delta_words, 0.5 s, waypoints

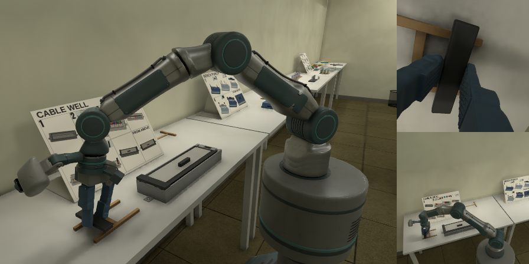R -275 433 545, -11 98 -18, -52 -21 -83, 25. Base. Camera 469, 0 34 94, 100 0 0

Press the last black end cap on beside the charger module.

R right 20 up 52 away 30 cw 1 close 15 B500500500
